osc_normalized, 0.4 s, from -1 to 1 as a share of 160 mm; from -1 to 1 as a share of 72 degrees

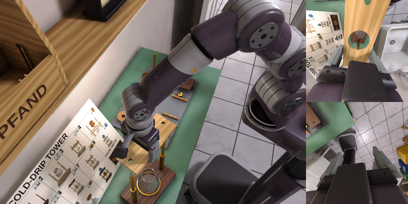R 336 -240 278, 0 0 -100, 0 -100 0, 94. L 276 530 315, 1 0 -100, -100 -8 0, 80. Base. Camera 35 754 959, 41 -46 -79, -74 -67 1

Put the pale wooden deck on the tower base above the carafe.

[-0.001, 0.002, 0.001, 0.000, 0.000, 0.000, -1.00, -0.117, 0.125, -0.026, 0.002, 0.005, -0.007, -0.51, 0.000, 0.000, 0.000]
